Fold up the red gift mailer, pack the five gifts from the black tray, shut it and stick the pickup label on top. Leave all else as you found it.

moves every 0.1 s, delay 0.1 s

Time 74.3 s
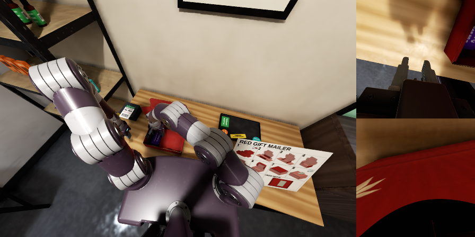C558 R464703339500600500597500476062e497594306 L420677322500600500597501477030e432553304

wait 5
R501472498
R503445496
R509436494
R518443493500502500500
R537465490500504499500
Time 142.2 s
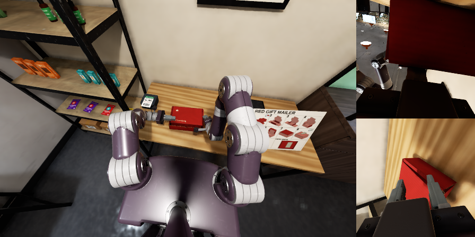C557 R547681358500564577536572440045e547576323 L494687363599499489511499599000e444635327

L503514497502500501500e500506503
L502515497501500501500e500507501
R501501502 L501501502500500500500
hold
hold
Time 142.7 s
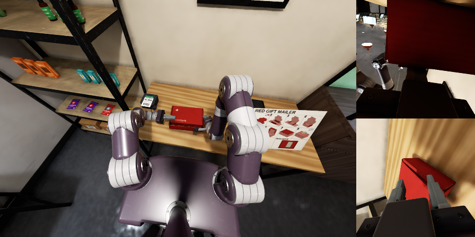C557 R547681357500564577536572440045e547575322 L494686363599499489511497599001e444633328

hold
R500499499
L500502500
L500501499
L500500499
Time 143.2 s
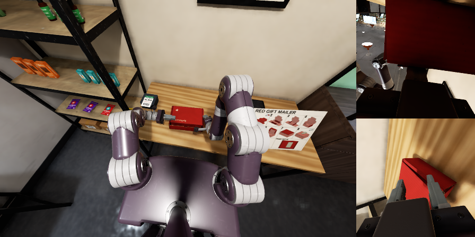C558 R547680357500564577536572440045e547575322 L494686363599499489511497599000e444633327

L500500499
R501500500503496503489 L499499499499500501500
R503502501510489511500 L497498498495500501500
R505503501515483517483 L494497497493500501500
R506502499516481520500 L492497496494500502500
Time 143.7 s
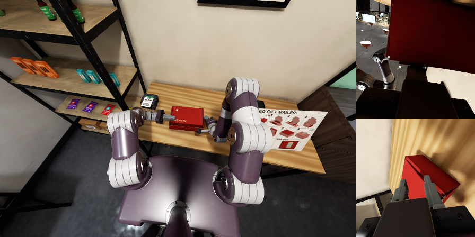C558 R548681358486556581534580451024e555579323 L493685362599499489511502599000e444632327

R507501497517480520489 L489497496496500501500
R507500495518480520500 L486498496498500500500
R506501495518480520487 L486500496
R505504495517480519500 L486502497
R500510495514483516500 L488504498
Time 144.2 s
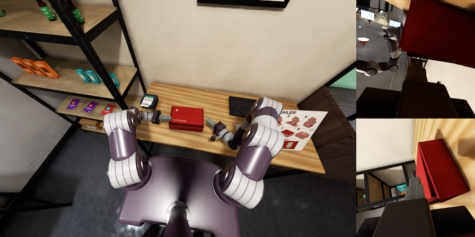C558 R551683357439513578509599491000e592607319 L485685361599500490510508599000e439631326

R490517497509489510500 L493508498
R486517499504496504500 L497508498
R491509499501499501500 L499505498
L499501498
L500499498
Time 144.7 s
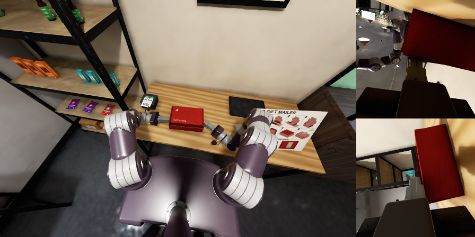C558 R547689356431500572500600500000e592621319 L484688360599500489511508599000e438634325

hold
hold
R500500500
R500500500 L499500499
R500500500
hold
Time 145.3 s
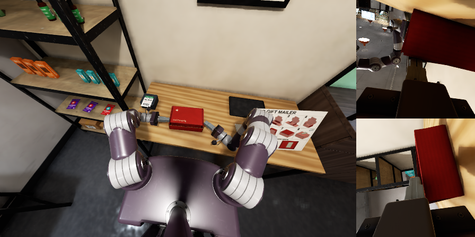C558 R547689356431500572500600500000e591621319 L483688360599500489511508599000e437634326

hold
R496499497 L503499499
R492498495 L505498498
R492498496 L506498497
R494499497 L505499498499500500500
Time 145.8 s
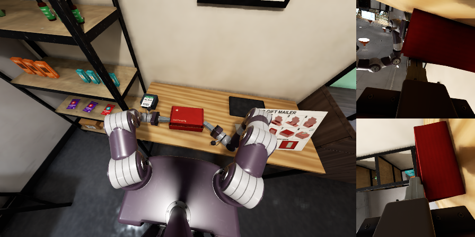C558 R545689356431500572500600500000e590620320 L485688360599500489511507599000e438634326

R496498498 L503497499498500500500
R497496499 L503494499497500501500
R497493500 L504491499495500501500
R497491501 L504490500492500500500
R497488501 L504488501490500500500
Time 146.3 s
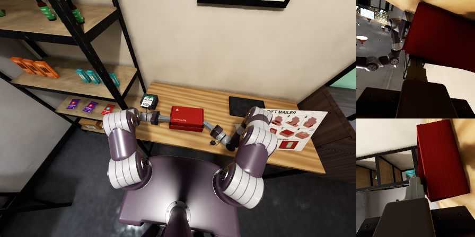C558 R545686356431501573500600500000e590619320 L485686360599501489510514598000e438631326

R497486502 L505485502489500500500
R498485503 L505484502489500501500
R498485504501499501500 L505484503489500501500
R498485504 L504485504488500500500
R497486504 L504485505488500500500
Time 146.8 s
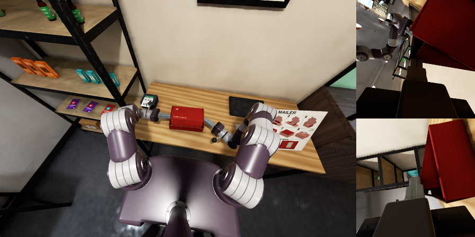C558 R545678358431500573500600500000e589610321 L486678362599501490509536593000e439623328

R497486505 L504486506489500500500
R497485505 L504486507489500501500
R497486506 L504487507488500501500
R497487506 L504487506488500500500
R497488507 L504489505489500500500
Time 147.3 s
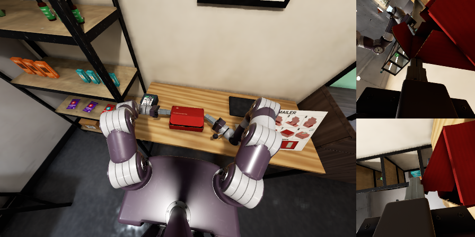C558 R546671361431500573500600500000e588603321 L486671366599501489509556583000e439619329

R497489506 L505490505491500501500
R497493503 L505494503
L504497500
R496499500
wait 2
R501499500 L499499500
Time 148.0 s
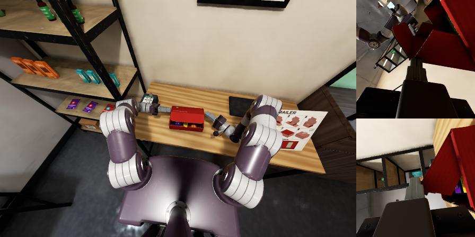C558 R546669363431500573500600500000e587600321 L486669368599501489508562578000e439617330

R507500498500499499514 L494498500499500499508
R518502489499499493508 L486499497493499500500
R525504479499499485515 L482501492487499501508
R515507470498499476500 L487501486481500502500
R501510466497499469511 L494502483477500503509
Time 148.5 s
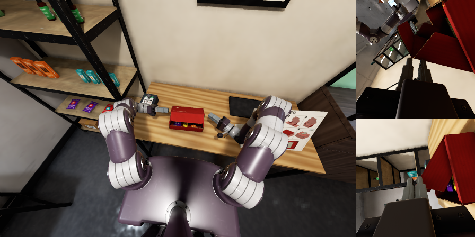C558 R553670357431511572516599499015e594593314 L480669366599500490507573568015e435617329

R495511466496498466500 L496502482475500503500
R494510467496498466510 L497502483475501503507
R490509470496498466500 L502502483477501503500
R486509474496498466510 L507502484481500502500
R482509477496498466500e446479511 L506500490489500501500
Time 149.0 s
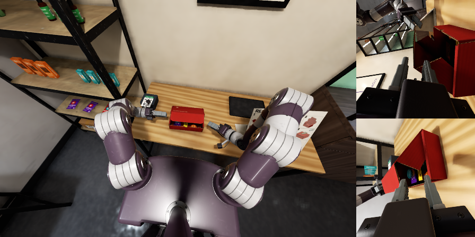C558 R551675342448549569565576496035e588579310 L480670358599500489503594533031e434613328

R478509479496498466509e428482513 L502499496
R477509481496498466500
R478508483496499468500
R486504488498499479500
R496501494499500492500
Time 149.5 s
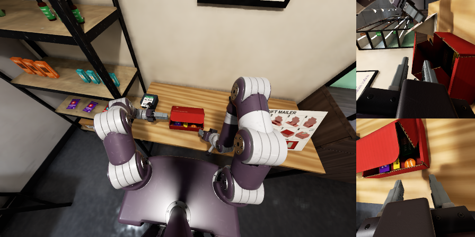C558 R540680332485575564597524495053e549571313 L481671356599500489502597524031e435612328

hold
hold
hold
hold
R499499498
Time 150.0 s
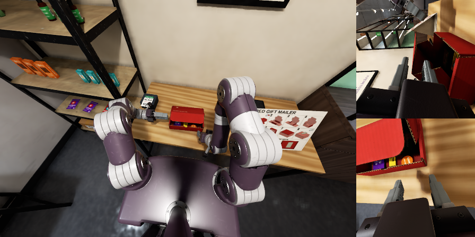C558 R539681331490577563598517495053e542571313 L481671356599500489502597524031e435612328

hold
hold
R501499499
hold
hold
L514499497499500500503
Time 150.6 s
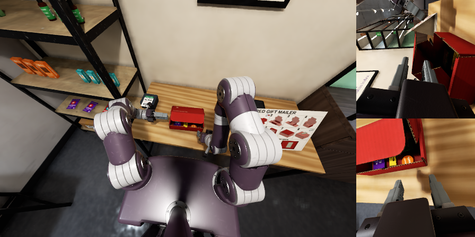C558 R539681331490577563598517495053e542570313 L481671356599500489502597524031e435612328

L527498496498500500492
L526498495498500501500
Re500497491 L519498496
L510499497500500500500
Re500499493
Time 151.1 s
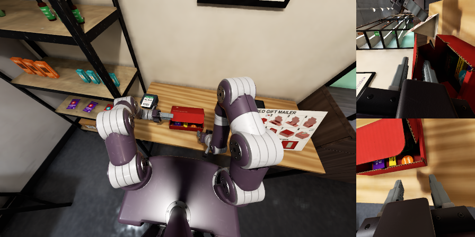C558 R539681331490577564598517495053e542570312 L492670355599500489502598521030e441610329

L500499499
L500499499500500500478
hold
hold
hold
hold
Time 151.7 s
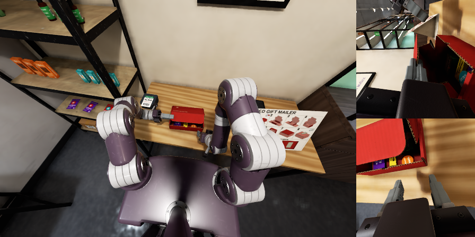C558 R539681331490577563598517495053e543570311 L492670355599500489502598521002e441610329

hold
L501494501491500501500
L501488502480500502500
L501483505472500503500
R500499500 L501481506467500504500
R497499504496500500500 L501481508465500504500
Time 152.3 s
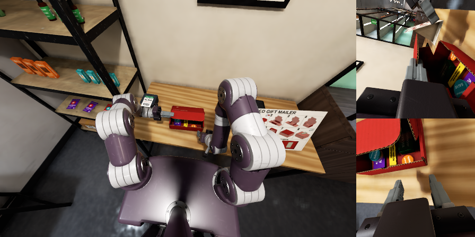C558 R539681331490577563598517495053e543570311 L492664357599501489497598482002e442604330

R494500510492500500500 L501482509465500504500
R489503516489499500500 L502483511466500504500
R485506521487499500500 L503484512466500504500
R484507523486500499500 L502487512469500503500
R486507523486500498500 L501489511474500503500
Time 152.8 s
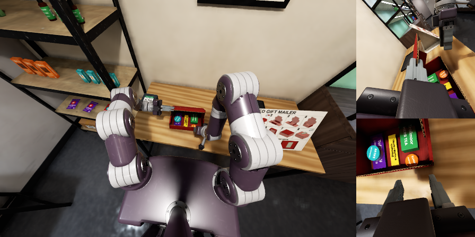C558 R534683339490587549599515493053e540564310 L493656362599500489492572431002e442599332

R489507522487499498500 L501494507484499502500
R492508521489499498500
R495509517491500499500
R497509513494500499500
R499505507497500499500
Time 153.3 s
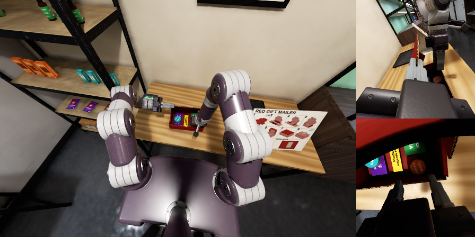C558 R528689351493596529599510491053e537567314 L493654365599500489491557419002e443598333

R500502501
hold
hold
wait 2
R501499500
hold
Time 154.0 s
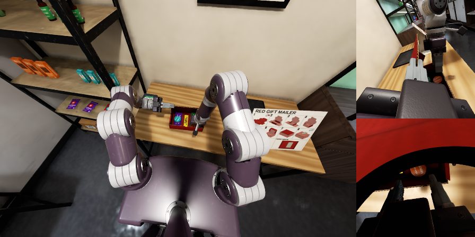C558 R528689352494596528599509491053e537568315 L493654365599500489491558419002e443598333

hold
hold
R502511504499500500500
R503523509497500500500
R502529510497500499500
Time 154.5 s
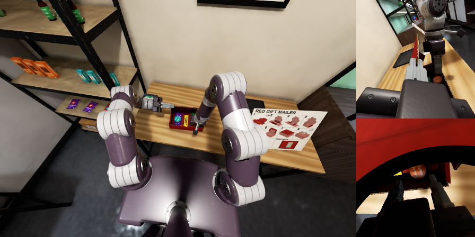C558 R529694354494596526599509491053e537572319 L493654365599500489491558419002e443598333

R501528509498500499500
R500524506
R501519504499501500500
R501513502
R501508500499500500500
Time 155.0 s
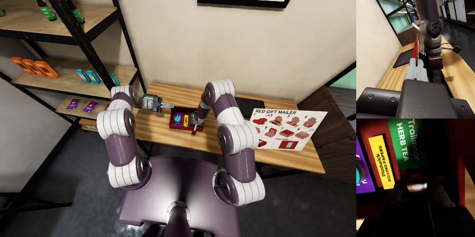C558 R529707357495597523599507490053e536584324 L493654365599500489491558419002e443598333

R501504499
hold
hold
R500499499501500500484
hold
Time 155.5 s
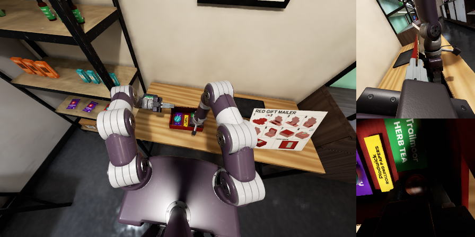C558 R529708357495597522599507490053e536585325 L493654365599500489491558419002e443598333

R500499499500500500500
hold
hold
R501499502501500500500
R502499504503500500500
R502499506505500501500
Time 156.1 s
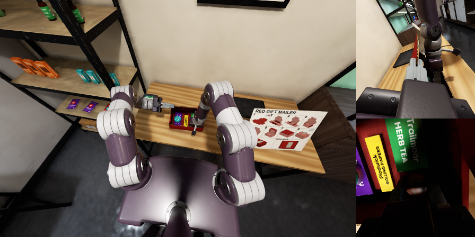C558 R529708358495597523599507490044e536585325 L493654365599500489491558419002e443598333

R501499508506500501500
R501500508505500501500
R502501506503500500514
R501501503502500500509
hold
